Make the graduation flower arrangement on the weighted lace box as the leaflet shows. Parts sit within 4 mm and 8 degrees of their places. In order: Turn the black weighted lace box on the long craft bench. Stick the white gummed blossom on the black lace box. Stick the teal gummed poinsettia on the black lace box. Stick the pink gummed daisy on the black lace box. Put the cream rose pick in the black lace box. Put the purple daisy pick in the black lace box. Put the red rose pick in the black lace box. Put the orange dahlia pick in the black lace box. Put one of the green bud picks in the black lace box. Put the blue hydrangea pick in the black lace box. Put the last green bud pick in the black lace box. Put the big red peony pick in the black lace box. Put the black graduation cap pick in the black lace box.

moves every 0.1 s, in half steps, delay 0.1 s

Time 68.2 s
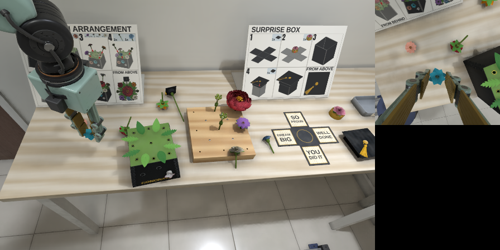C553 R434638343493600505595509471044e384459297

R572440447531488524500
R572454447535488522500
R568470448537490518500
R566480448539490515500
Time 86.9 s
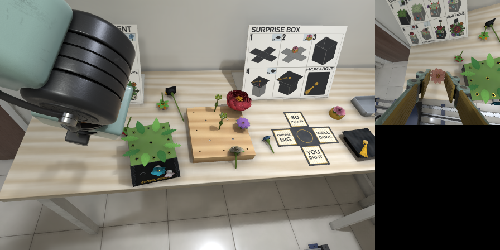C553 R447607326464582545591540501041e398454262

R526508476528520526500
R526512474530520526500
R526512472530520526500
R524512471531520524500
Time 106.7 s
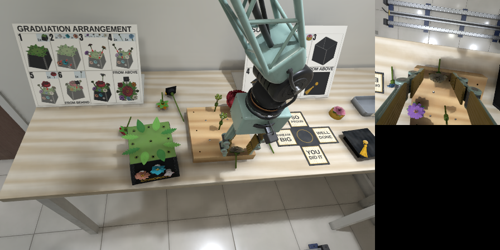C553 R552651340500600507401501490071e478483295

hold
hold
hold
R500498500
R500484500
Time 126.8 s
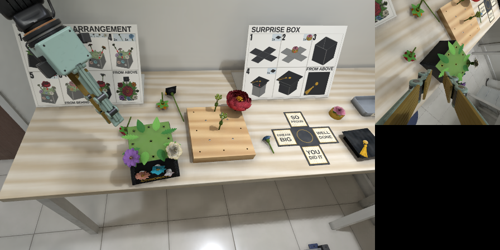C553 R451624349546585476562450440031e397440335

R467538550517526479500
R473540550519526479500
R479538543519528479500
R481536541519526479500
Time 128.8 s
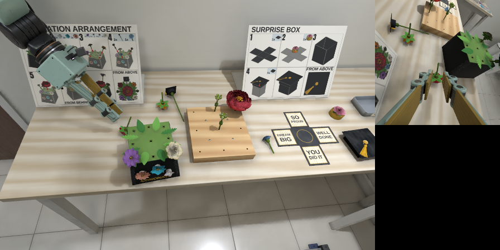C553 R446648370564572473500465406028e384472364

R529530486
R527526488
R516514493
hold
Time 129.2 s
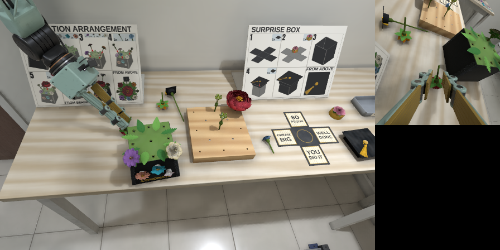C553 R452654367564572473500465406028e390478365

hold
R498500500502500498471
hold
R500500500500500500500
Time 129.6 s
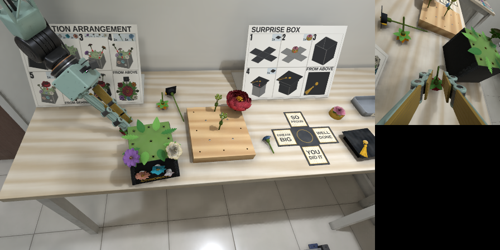C553 R453655367565572474500466406028e391478365

hold
R500500500
hold
R500498500
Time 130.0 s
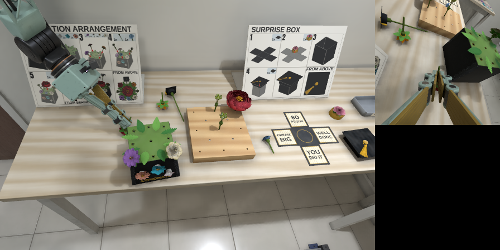C553 R453655367565572474500466406003e391478365

R500484500
R500468498
R500458498
R500456498
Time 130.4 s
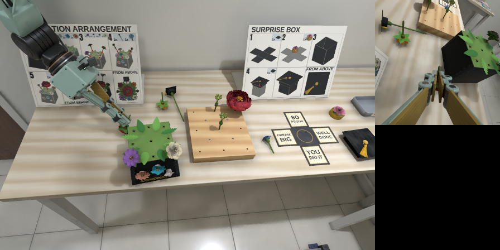C553 R453651366565572474500466406003e390476364

R498464500
R498472500
R500486500
hold
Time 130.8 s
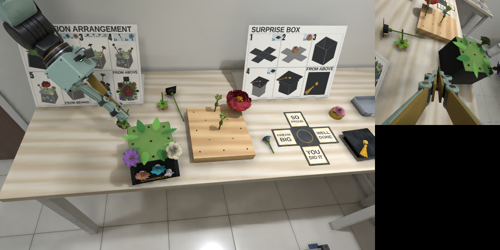C553 R452644366564572474500466406003e389469360

hold
hold
R500496504492504501500
R501490508484508505500
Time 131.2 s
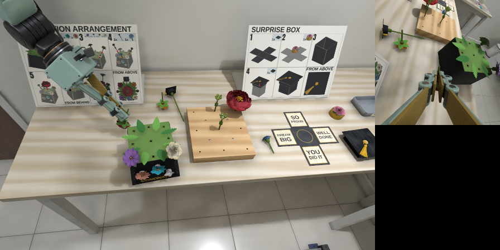C553 R452644366565572473500465406003e389468360

R503488514477514511500
R503490518477520517500
R503496520478522523500
R503500520482522529500
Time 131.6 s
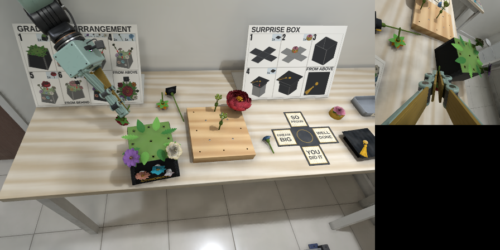C553 R453641369554572456494451413003e391471361

R505504518488520533500
R503508518494520536500
R503512518498518538500
R503512518502516538500
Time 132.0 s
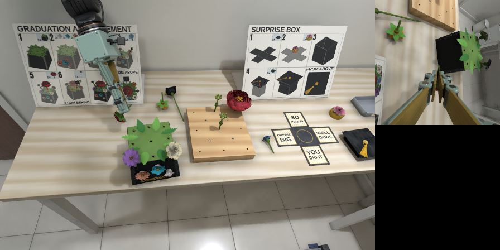C553 R453642373530577444494443418003e401477361

R503510516504516538500
R505512514506514538500
R505512514509514541500
R505514514511512541500
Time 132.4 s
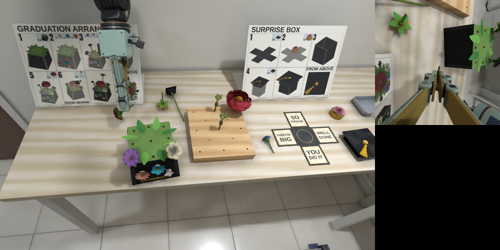C553 R453644377504582443502443418003e414482358

R505514514513512541500
R503518514513512539500
R501516512515512539500
R499518510517510539500
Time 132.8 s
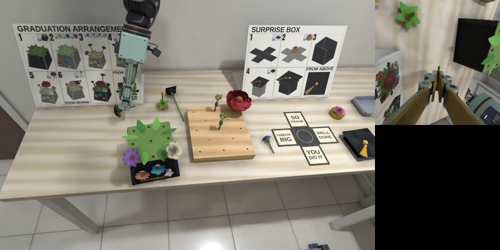C553 R453647380478584451510452413003e427489354

R501518510520510537500
R501516510520510537500
R503516510522510535500
R503518508524510536500
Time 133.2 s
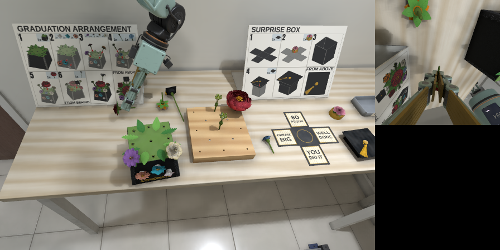C553 R453650383455581463516466407003e440497349

R502518506524512536500
R502520504524512536500
R502518504524510532500
R500520502524510530500
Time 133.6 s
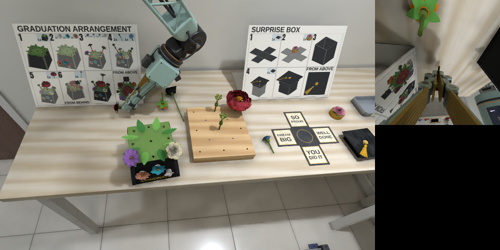C553 R453653385435573478516485402003e452506343

R500522500519510521500
R502524498513508515500
R500528498
R498530500502502502500
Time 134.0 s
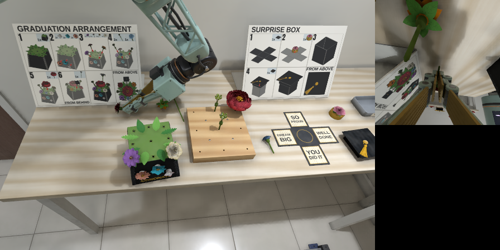C553 R453657386425565490513499401003e460515338

R498520500
hold
hold
hold
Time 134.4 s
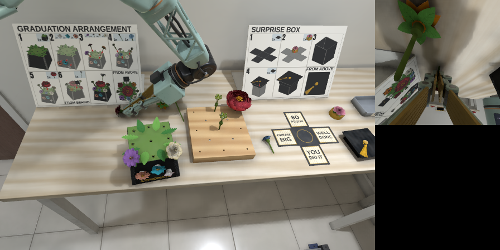C553 R453661386424565491512500401003e461519338

R500502500500500500519
hold
hold
hold
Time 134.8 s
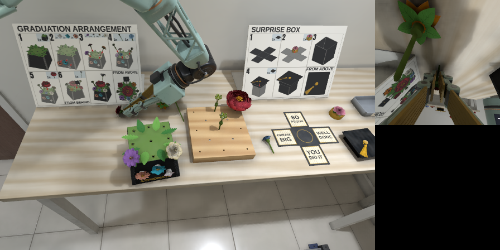C553 R453661386424565491512500401014e461518338

hold
hold
R508492501
R522478503
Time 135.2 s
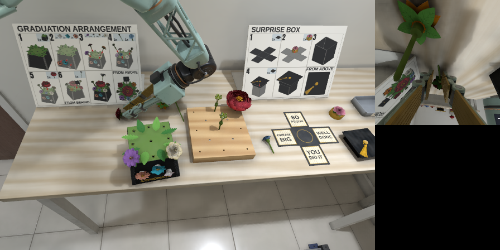C553 R453661386424565491512500401025e461518338

R536466506498500498500
R542460507496498494504
R532462506491498485506
R516470505485498477500
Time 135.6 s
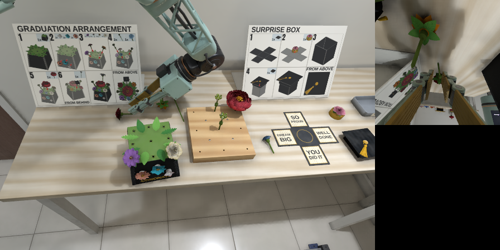C553 R460654387426567489512497401027e462516336

R502478504482496469504
R494482504482494465500
R490478503482494465506
R488478501482494463500
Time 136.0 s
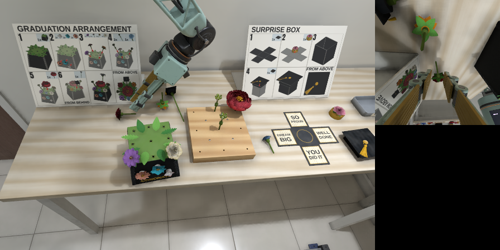C553 R461650387441578480512484402038e454504340

R484480501485492461505
R480480501487492461500
R478482501489492461506
R474484500491490459500
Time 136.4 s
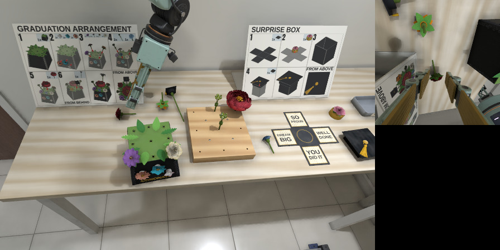C553 R458646387463588470509472405048e441490345

R468482502493490459506
R464482504495490460500
R464484504499488460508
R460488505503486460500
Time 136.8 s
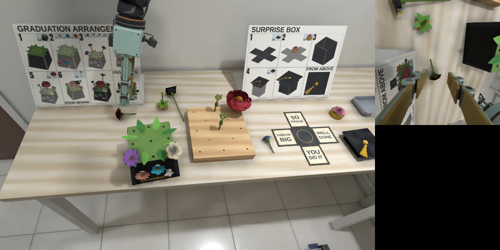C553 R452643387489593465506466406060e424476349

R458490505506486462505
R458498503510486465500
R460504501516488467500
R464510500522490473500
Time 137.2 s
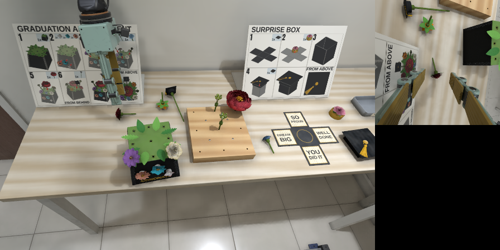C553 R444642388516594471506470405070e406465352

R472514500521492481500
R480516499517494489500
R488510499512496497500
R494504500
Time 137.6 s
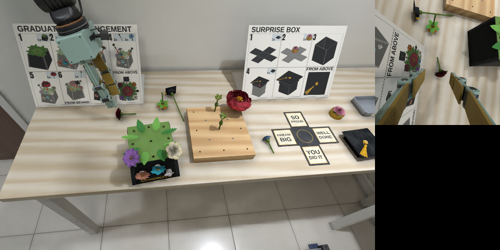C553 R439644388529595485508482402070e396459351

R500500500
hold
hold
R502502494502494500500
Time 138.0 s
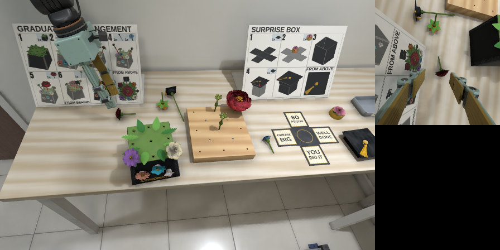C553 R439645388528595486508483402070e396458351

R503506488504486500500
R503508478508478501500
R506510476510474501500
R506510476510474503500
